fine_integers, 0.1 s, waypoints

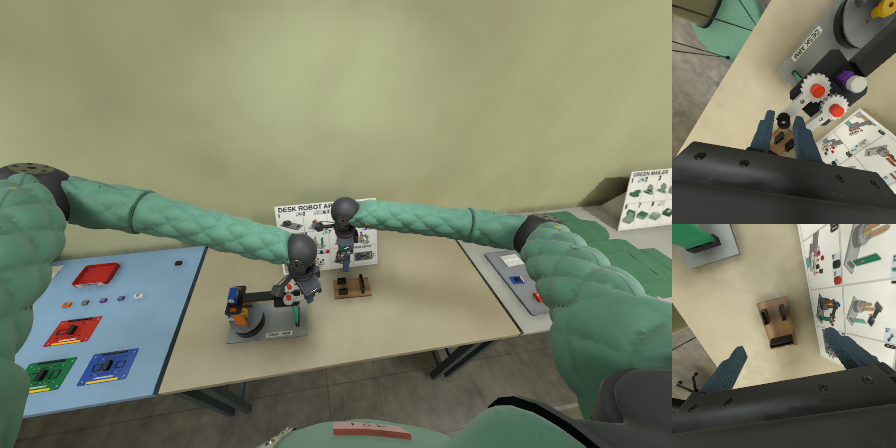R 653 -112 196, 0 0 -100, 100 -5 0, 110. L 509 27 205, 0 0 -100, 88 47 0, 27. Base. Camera 148 -13 844, 72 -10 -69, -14 -99 0
65289,-11245,19641,22713,21679,-22,11000,50910,2714,20525,-16224,-26886,-20,2692,0,0,0

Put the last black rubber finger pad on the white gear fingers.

65290,-11253,19637,22699,21728,-23,11000,50894,2658,22527,-16215,-26844,50,2692,44,28,-1
